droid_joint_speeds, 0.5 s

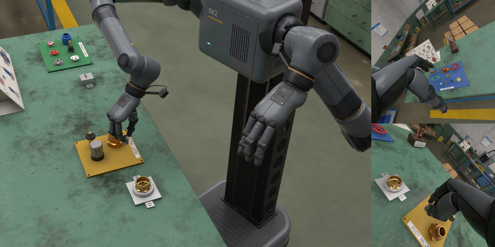R joints 65 67 -79 126 -141 69 -94, 454 -109 118, 0 0 -100, 100 0 0, 10, tips 16 32 124, 25 60 125, 6 57 124, -13 42 57. L joints 14 64 31 128 71 -109 26, 451 404 431, 0 0 -100, -100 0 0, 96, tips 17 13 122, 29 -106 123, 6 -107 125, -18 -107 121. Torso joints 703. Base. Camera 1121 857 1106, -54 -56 -63, -73 68 2

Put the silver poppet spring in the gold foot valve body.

[0.11, -0.77, 0.03, -0.54, -0.03, 0.25, 0.06, 1.00, 0.000, 0.002, -0.002, 0.000, 0.000, 0.000, 0.000, 0.000, 0.000, 0.000, 0.000, 0.000, 0.00, 0.00, 0.00, 0.01, 0.00, 0.00, 0.00, 0.00, 0.000, 0.000, 0.000, 0.000, 0.000, 0.000, 0.000, 0.000, 0.000, 0.000, 0.000, 0.000, 0.000, 0.000, 0.000, 0.000]
